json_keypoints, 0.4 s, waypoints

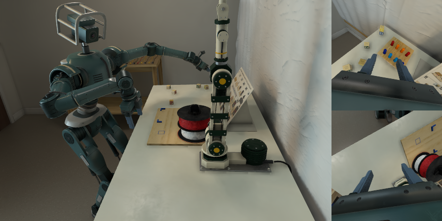R 479 -282 266, -2 25 -97, -5 97 25, 80. L 564 717 188, 56 53 -64, 69 -72 1, 56. Base. Camera 1026 -1138 786, -38 82 -44, 92 39 -6
{"right": {"points": [481.8, -311.6, 382.7, 481.9, -330.2, 254.0, 476.9, -233.5, 278.9]}, "left": {"points": [497.2, 653.3, 264.9, 590.3, 689.5, 188.5, 537.8, 744.1, 187.9]}, "base": [0.0, 0.0, 0.000]}

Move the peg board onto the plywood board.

{"right": {"points": [481.3, -311.0, 383.0, 481.5, -329.8, 254.4, 476.4, -233.0, 279.1]}, "left": {"points": [496.8, 653.9, 264.6, 590.0, 690.0, 188.2, 537.5, 744.6, 187.5]}, "base": [-49.4, 58.7, -0.085]}
